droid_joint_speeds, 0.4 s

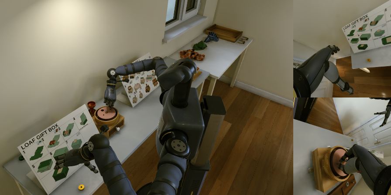R joints 75 80 -84 102 127 -68 -97, 435 -329 950, 19 10 -98, -24 97 6, 0, tips 16 36 124, 16 55 126, 6 44 66, -10 42 59, -21 40 53. L joints 99 76 -72 126 83 -81 41, 455 284 1138, 0 0 -100, -98 18 0, 96, tips 15 28 114, 21 -121 114, 4 -122 115, -13 -122 112, -29 -118 91. Torso joints 702. Base. Camera 207 842 1954, 0 -79 -61, -100 -5 7

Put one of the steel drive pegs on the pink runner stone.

[-0.02, 0.00, -0.01, 0.00, 0.00, 0.02, -0.01, 1.00, 0.000, 0.000, 0.000, 0.000, 0.000, 0.000, 0.000, 0.000, 0.000, 0.000, 0.000, 0.000, 0.000, 0.000, 0.000, 0.00, 0.00, 0.00, 0.00, 0.00, 0.00, 0.00, 0.00, 0.000, 0.000, 0.000, 0.000, 0.000, 0.000, 0.000, 0.000, 0.000, 0.000, 0.000, 0.000, 0.000, 0.000, 0.000, 0.000, 0.000, 0.000, 0.000]
